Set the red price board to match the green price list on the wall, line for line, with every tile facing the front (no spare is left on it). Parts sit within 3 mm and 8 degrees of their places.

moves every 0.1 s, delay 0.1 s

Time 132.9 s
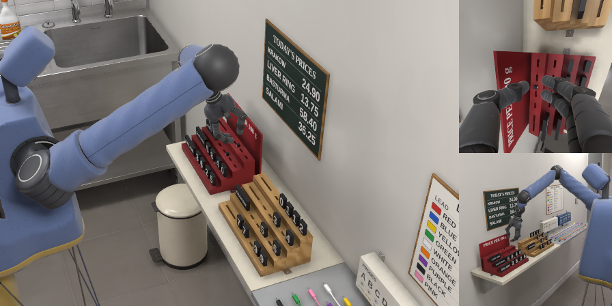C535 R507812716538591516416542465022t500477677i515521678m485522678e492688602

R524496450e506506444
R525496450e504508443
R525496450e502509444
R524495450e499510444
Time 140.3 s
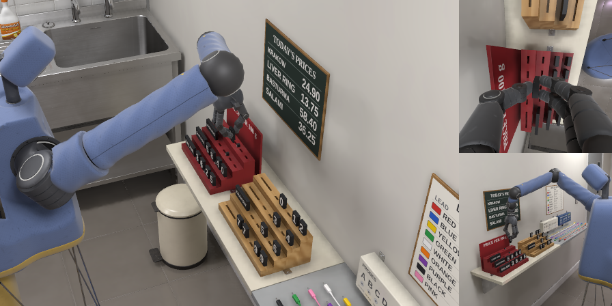C535 R500810729511599503408511462007t500486676i515516678m485516677e492693622

R477513545500500502500e494515546
R482523535
R488529522
R493526510
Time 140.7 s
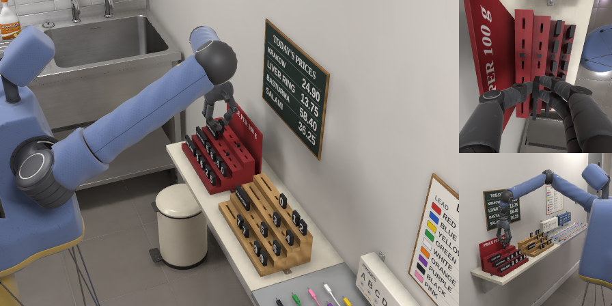C535 R492818745508600502408508461007t500486676i515516678m485516677e490700638

R497518503
R498509500500500500500
R499502500
hold
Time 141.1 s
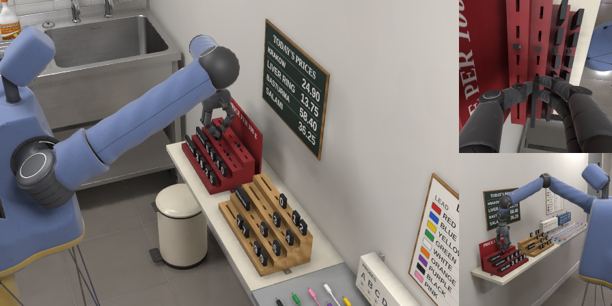C535 R491825747508600502408508461007t500486676i515516678m485516677e491703640

hold
R500503500500500499500
R501506501500500498500
R501508501
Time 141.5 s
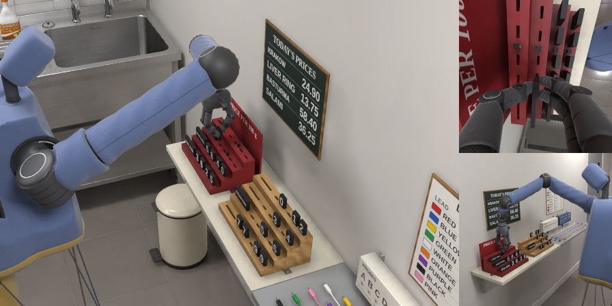C535 R491826747509600502408509461007t500486676i515516678m485516677e491704641

R499506501
R499506500
R499505500
R499505500
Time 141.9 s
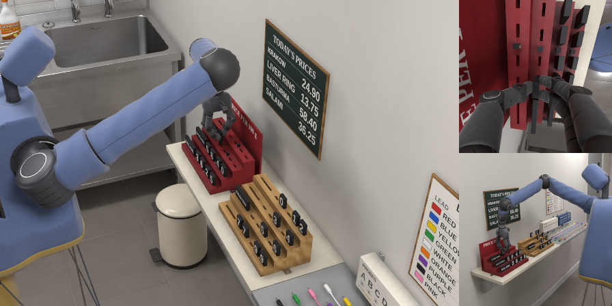C535 R492829747510600502408510461007t500486676i515516678m485516677e492706641

R498504500
R498502500
hold
R499499501
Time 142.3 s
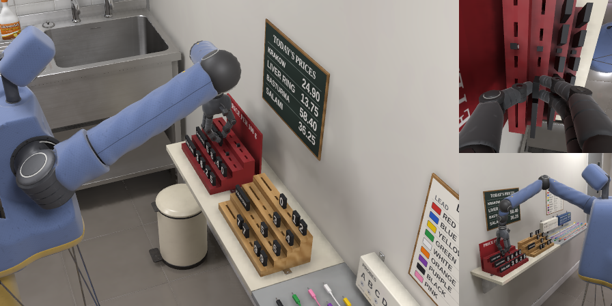C535 R492831747510599502408510461007t500486676i515516678m485516677e492707641

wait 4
R498499501t500510496i500487495
hold
hold
hold
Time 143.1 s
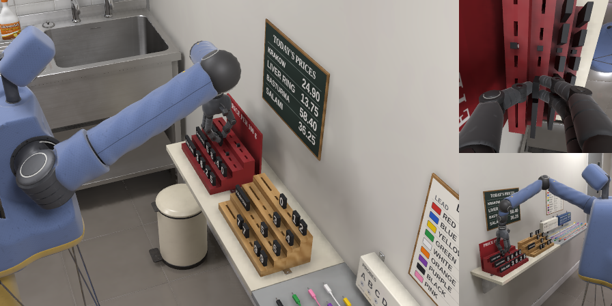C535 R492831747510600502408510461007t500486676i515515677m485516677e492707642

R498501500502500494500t500508497i500489496m500490496e498496501
R497503499504500489500t500507498i500490497m500491497
R495503499506500486500t500507498i500491497
R496504499506500485500t500506498i500492497m500492497
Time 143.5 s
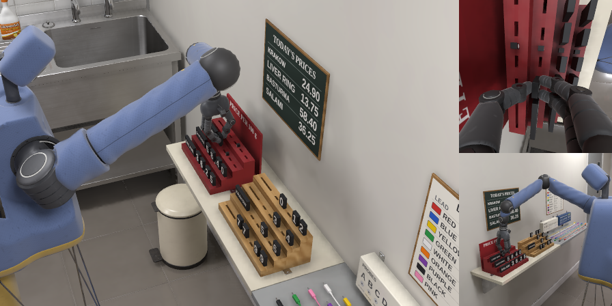C535 R491832747519598506410520462008t500485676i515515678m485515677e491704642

R497504500506500485500m500493498
R497503500506500486500i500493497
R498502501m500494498
R500500501501500496500t500507497
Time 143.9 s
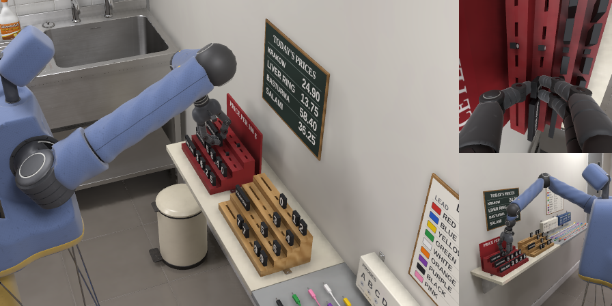C535 R490833746538591515416541464009t500484677i515515677m485515677e489702644

Ri500494498
hold
R501500501500500500500t500505498i500495499m500496499
Rt500502500i500498500m500498500
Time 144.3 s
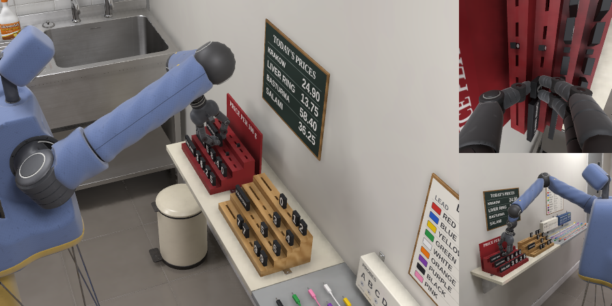C535 R490833746539591515416542464009t500484677i515515677m485515677e489702644

Rt500499500i500501500m500501500
Rt500498500i500502500m500502500
Rt500496500i500503500m500503500
Rt500494500i500503500m500504500
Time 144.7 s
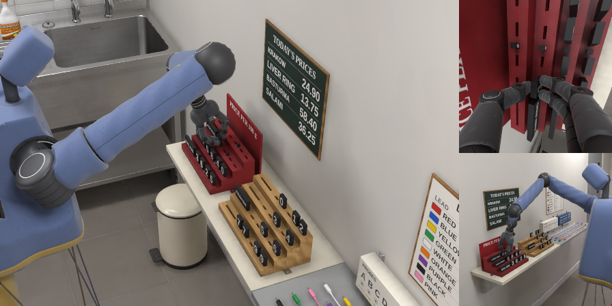C535 R491833747539591515416541464011t500484677i515518677m485518678e489702644

Rt500491500i500505500m500504500
Rt500490501i500505500m500504500
Rt500489502i500503501m500501501
Rt500488503i500499501
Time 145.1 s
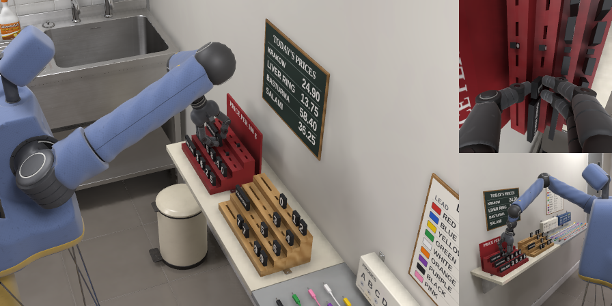C535 R491833747539591515417542464017t500482674i515523677m485522678e489702644

R500498500t500488503
R500492500t500488503
R501484500t500488504e496491496
R499473498t500502501e494484492
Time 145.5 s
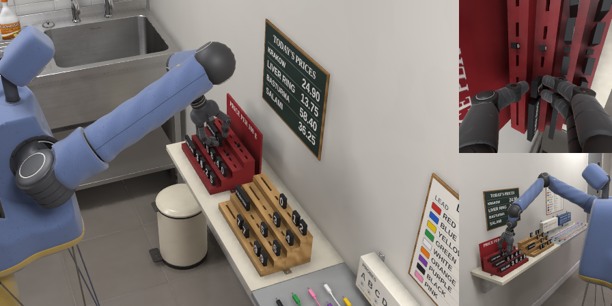C535 R491831747539591515417542464028t500471677i515522678m485522679e488700643

R499464493t500506500e495480485
R504463479t500506499e501481471
R511471466e506485458
R517483456t500502499e511492451
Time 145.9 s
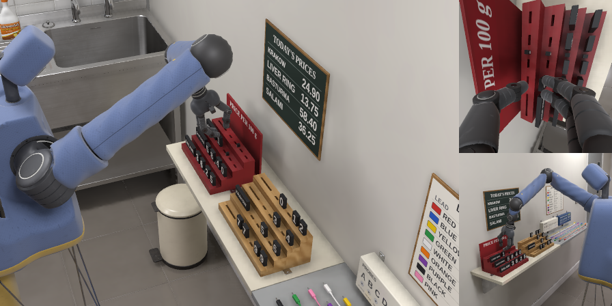C535 R492818740539591515417542464023t500476677i515521678m485522679e488691631

R519492452e513497449
R519497451500500500500e513501449
R519499452e512503448
R519498452e510504447
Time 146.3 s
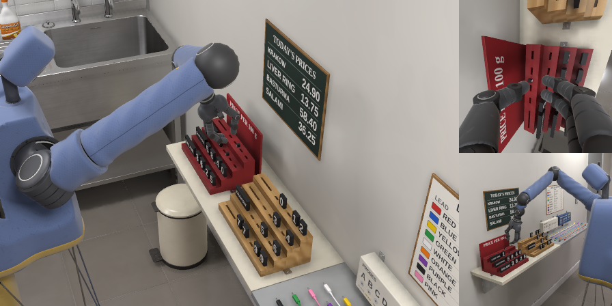C535 R501815720539591516417542464022t500477677i515521678m485522679e492690609

R519498451e508505446
R519498450e506506445
R519499450e505508444
R519498451e503510443
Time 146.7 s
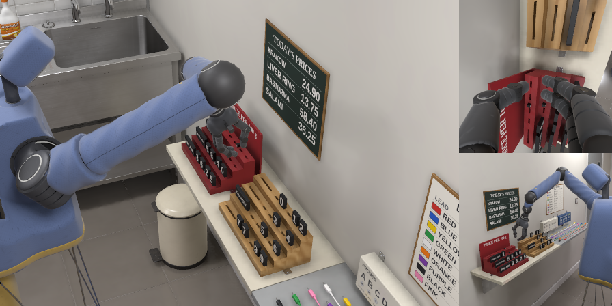C535 R510815699539591516417542464022t500477677i515521678m485522679e495692586

R519499452e501511443
R519499452500500500500e498512443
R519498451e496514442
R519498451e494516442
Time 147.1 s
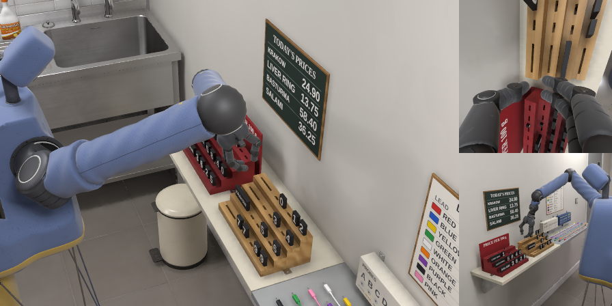C535 R519815678539591516417542464022t500477677i515521678m485522679e494696561

R519498451500501500500e491517444
R519499451e489519444
R519498452e488520445
R519499451e487522447
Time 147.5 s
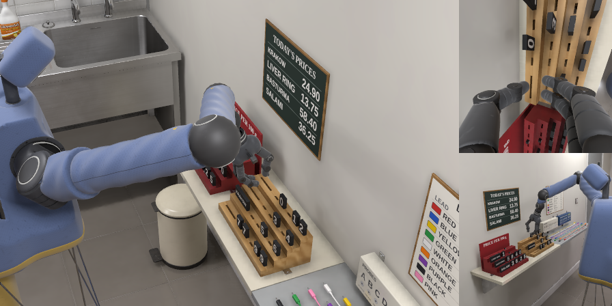C535 R528814657539591516416542465022t500477677i515521678m485522679e489703537

R520500452e486526449
R519508455e491540452
R516515462e494542459
R511519476
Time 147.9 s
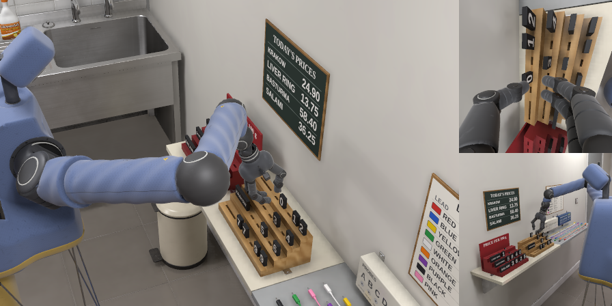C535 R536817637538591516416542465022t500477677i515521678m485522679e484717518

R505517490e501522488
R501509499e503515495
R499503500
hold
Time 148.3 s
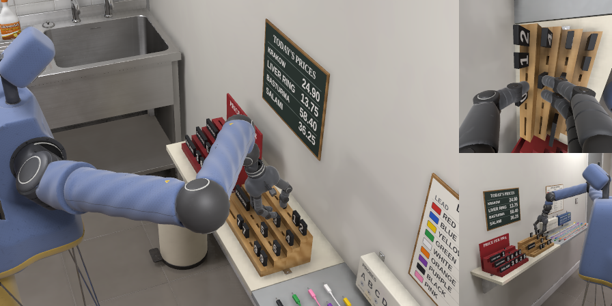C535 R539823633538591516416542465022t500477677i515521678m485522679e485722515

hold
R498503500
R498509500
R499514500
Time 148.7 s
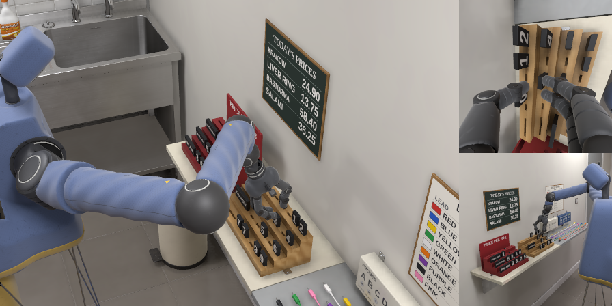C535 R539824633539591516416542465022t500477677i515521678m485522679e485723515

R499516500e504516499
R499514500e504519497
R498511500e503518496
R498505500e501512496
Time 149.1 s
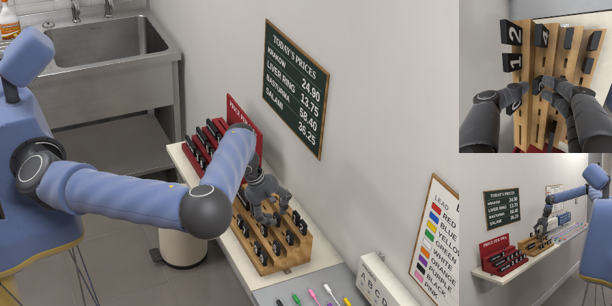C535 R539831632539591516416542465022t500477677i515521678m485522679e487729515

hold
hold
hold
R499499501t500504500i500495500m500495500
Rt500505500m500494500
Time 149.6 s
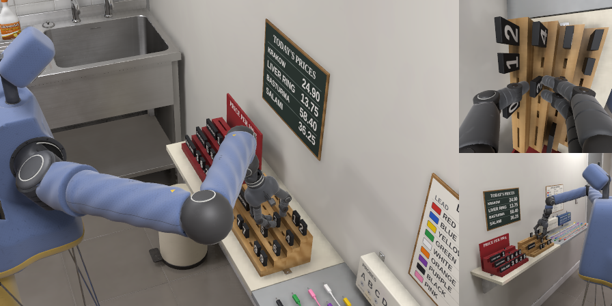C535 R539832633539591516416542465022t500477677i515521678m485522679e487730515

Rt500505500i500494500m500494500
Rt500505500i500494500m500494500
Rt500501499i500499499m500498499
Rt500507497i500495497m500495497
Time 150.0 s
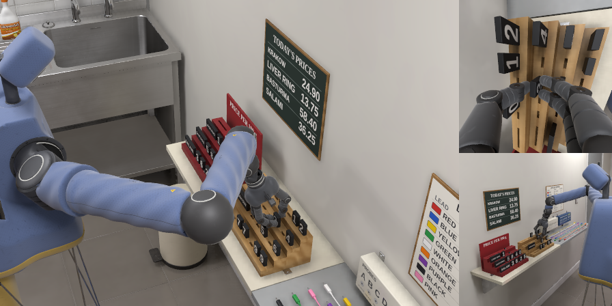C535 R539832633539591516416542465013t500481677i515516679m485517679e487730515

Rt500512495i500492496m500491496
Rt500515494i500489496m500488495
R498498500
R498493500i500489496
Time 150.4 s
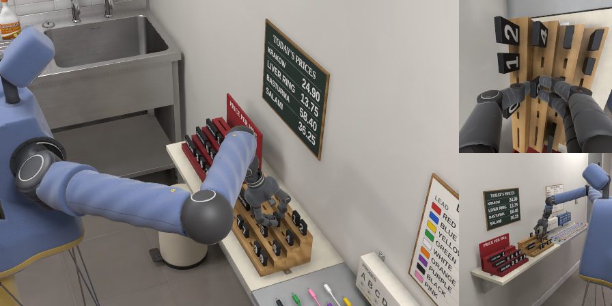C535 R539832633538591516416542465010t500484676i515516678m485516678e487730515

R499486501500500500500t500512495
R498478501
R497471502
R494462508
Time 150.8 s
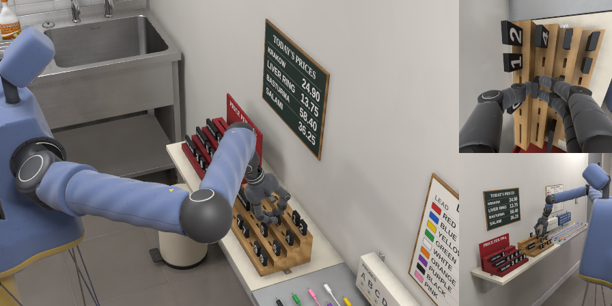C535 R538826632538591516416541465007t500485675i515515677m485515678e486728514

R490458517e500477512
R484466532499500501500e507471527
R480479544e514473540
R479491550498500503500e518478549
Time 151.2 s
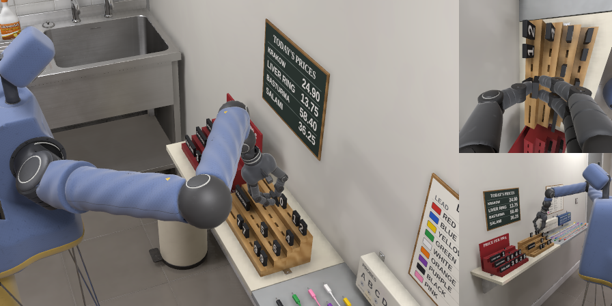C535 R534812642538591516416541465007t500485675i515515677m485515678e489716525

R479496551498500504500e518481552
R479498551498500505500e517484553
R479497551498500505500e515486553
R478498551498499506500e509479556
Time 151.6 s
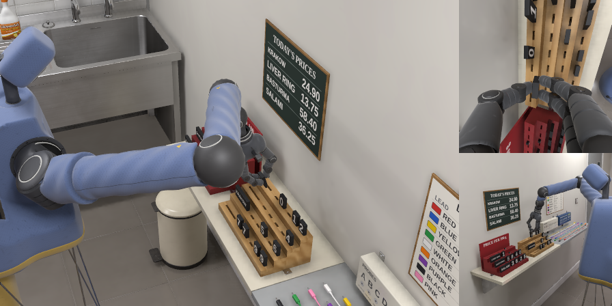C535 R525811663533594513414535464007t500485675i515515677m485515678e496707549

R478498552498499506500e503473557
R479497552498500506500e503479556
R479498551498500506500e505491554
R480498551498500507500e505497553
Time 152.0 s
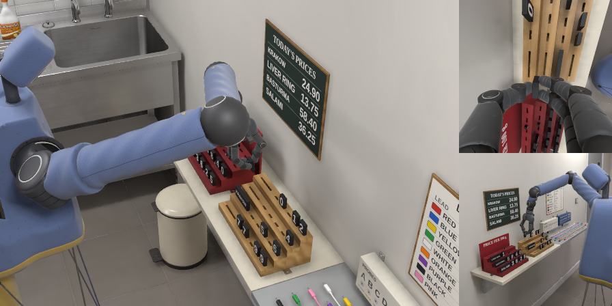C535 R516811685524597509411526463007t500485675i515515677m485515678e497698575

R480499550498500507500e504499553
R479498551498500506500e502500554
R478498551498499505500e501502553
R479499551498500505500e499504552
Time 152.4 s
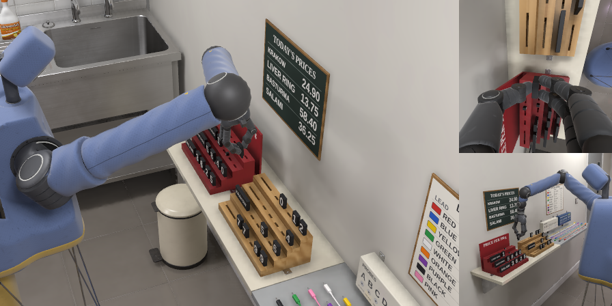C535 R508811706515599505409516462007t500485675i515515677m485515678e497697599

R479499551499500505500e497505551
R479504550499500504500e496508551
R480509547499500503500e496511549
R484520537e499516540
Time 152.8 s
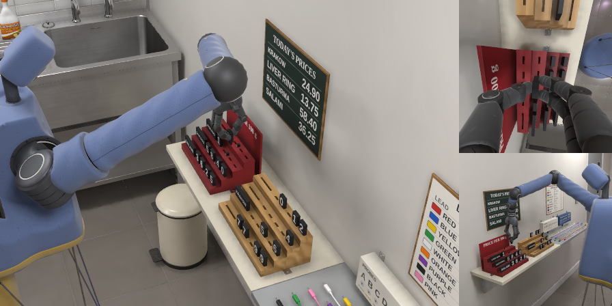C535 R499812727509600503408509461007t500485675i515515677m485515678e495699621

R489528525
R495526512
R498518504
R498508500
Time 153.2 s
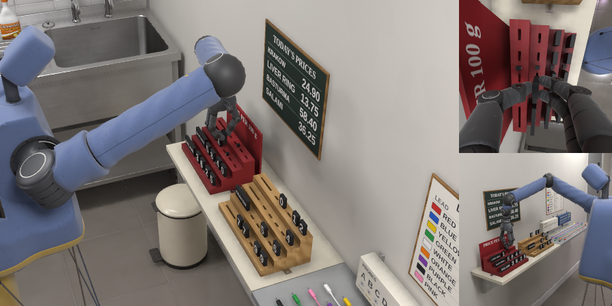C535 R496823736508600502408508461007t500485675i515515677m485515678e496705629

R498502500
hold
hold
R500503500
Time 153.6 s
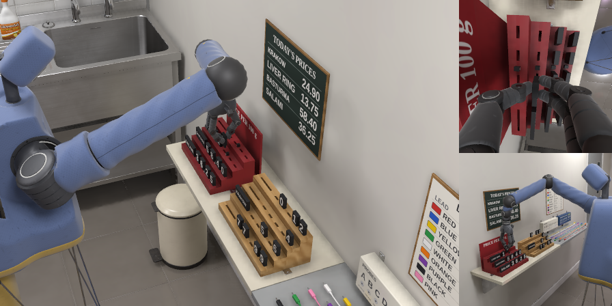C535 R496824736508600503408508461007t500485675i515515677m485515678e496706629

R501507500500500501500
R500508500
R499506500t500510496i500489496m500489496
R498505500
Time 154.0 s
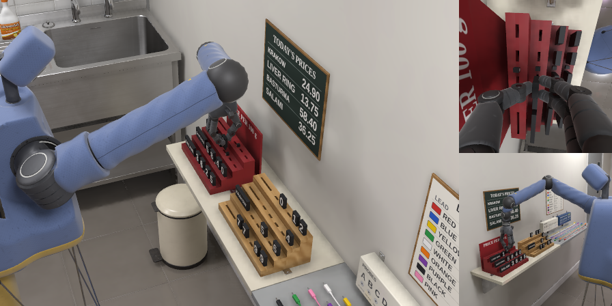C535 R496828736507600503408507461007t500485675i515515677m485515678e497708629

R498504500
R499505500
R499505500
hold
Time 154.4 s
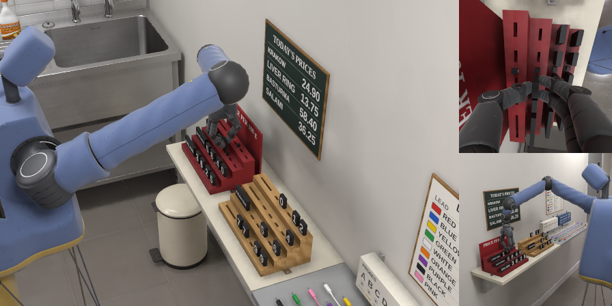C535 R496830736507600503408507461007t500485675i515515678m485515678e498710630

hold
hold
R498500500502500493500t500508497i500490496m500490496
R497503500504500487500t500507498i500491497m500491497
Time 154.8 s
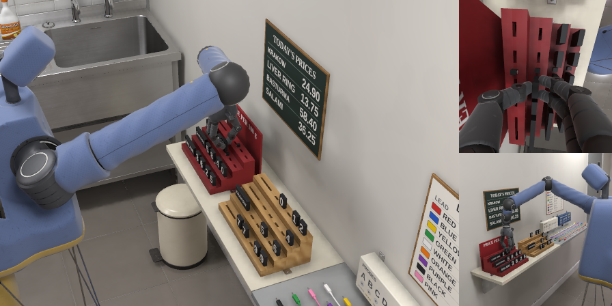C535 R496831736507600503408508461007t500485675i515515678m485515678e498709629

R496504500506500485500t500506498i500492497m500492497e497493500
R496504499506500484500m500493498
R496503499506500484500t500506498i500493498
R497504500506500485500m500494498
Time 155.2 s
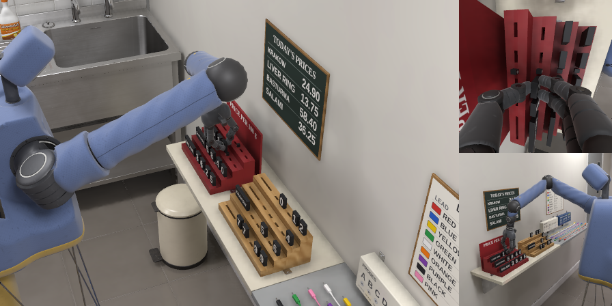C535 R495832736529595511412531463008t500483676i515515677m485514677e496706631

R498503500504500491500i500494498
R500501501502500496500t500507497m500495498
Rt500507497
R501499501
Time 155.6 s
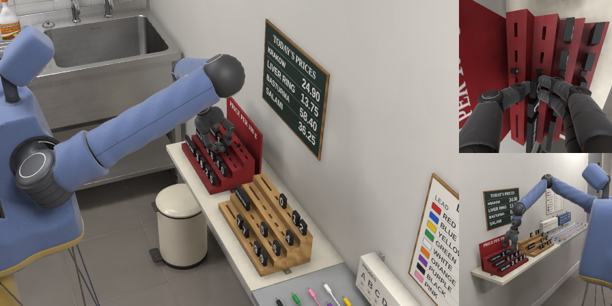C535 R495833735538591516416542464009t500483677i515515677m485515677e495705632

Rt500505498i500496499m500496499
Rt500502500i500498500m500499500
Rt500499500i500501500m500501500
Rt500497500i500502500m500502500
Rt500496500i500503500m500503500
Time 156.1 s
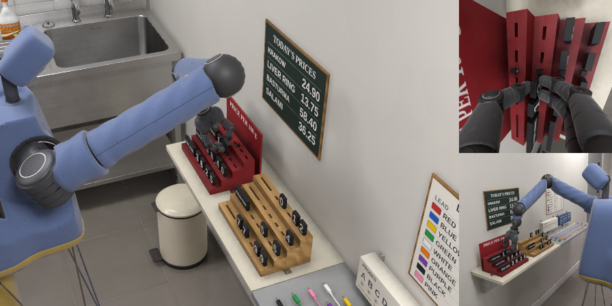C535 R495833736539591516416542464012t500483676i515517678m485517677e495705632

Rt500494500i500503500m500504500
Rt500493501i500503500
Rt500492502
Rt500491502i500501500m500500499
Rt500490502m500499500
R500498501
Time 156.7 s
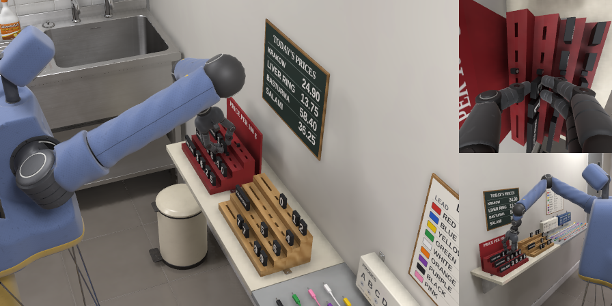C535 R495833735539591516416542464016t500481675i515520678m485520677e495705632

R500492501t500489503
R500484501
R499472498t500497501m500501500
R498463491t500504499e494479483
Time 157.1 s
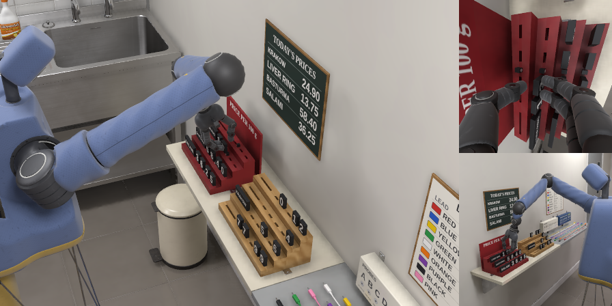C535 R495828735539591516416542465026t500471678i515520678m485520677e494702629

R500466476t500505499i500501500e497479469
R502477460m500501500e503487456
R506491449m500501501e509497449
R508501447e510502448
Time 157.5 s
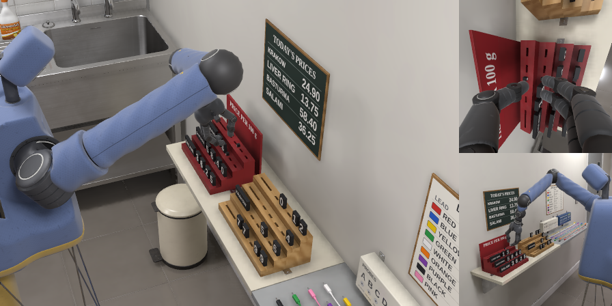C535 R497817720539591516417542465022t500476677i515521678m485521678e495695612

R508507447e510506448
R507507447e508508447
R506506447e507509445
R506506446e505511444
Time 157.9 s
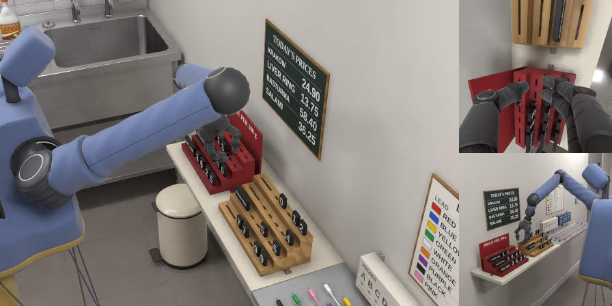C535 R501821697539591516417542464023t500476677i515521678m485522678e498697590

R507507446e503512443
R507507447e500513442
R507507447e498516440
R507506447e495518438
